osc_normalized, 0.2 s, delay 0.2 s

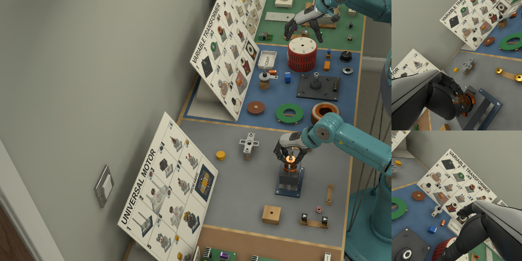R 419 -209 1048, 0 0 -100, 100 0 0, 96, tips 15 -12 123, 21 106 124, 4 106 125. L 389 289 963, 2 1 -100, -98 20 -1, 19, tips 16 -30 124, 25 -62 125, 6 -65 125. Base. Camera 262 1402 2280, 25 -65 -72, -96 -26 -10

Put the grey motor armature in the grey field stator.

[0.000, 0.000, 0.000, 0.000, 0.000, 0.000, -1.00, 0.000, 0.000, 0.000, 0.000, 0.000, 0.000, 0.000, 0.000, 0.000, 0.002, 0.001, -0.032, 0.000, 0.000, 0.000, 0.92, 0.000, 0.000, 0.000, 0.000, 0.000, 0.000, 0.000, 0.000, 0.000, 0.000, 0.000, 0.000]
